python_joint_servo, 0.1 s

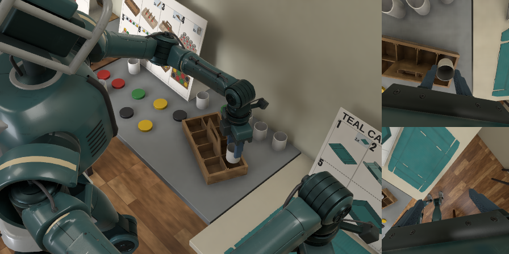R joints 95 54 -75 84 -89 109 -150, 500 -344 343, 0 0 -100, 0 -100 0, 110. L joints 55 32 -65 94 61 -96 68, 469 149 96, 0 -1 -100, 25 -97 1, 41. Torso joints 437. Base. Camera 269 -727 1124, 6 68 -73, 100 -8 1
right.servo_j([1.656, 0.950, -1.315, 1.469, -1.552, 1.899, -2.612])
right.gripper.move(0.110)
left.servo_j([0.956, 0.567, -1.127, 1.641, 1.070, -1.672, 1.181])
left.gripper.move(0.041)
torso.move(0.437)
base.move(0.000, 0.000, 0.000)

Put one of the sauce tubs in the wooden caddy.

left.servo_j([0.947, 0.563, -1.132, 1.638, 1.061, -1.663, 1.183])
left.gripper.move(0.037)
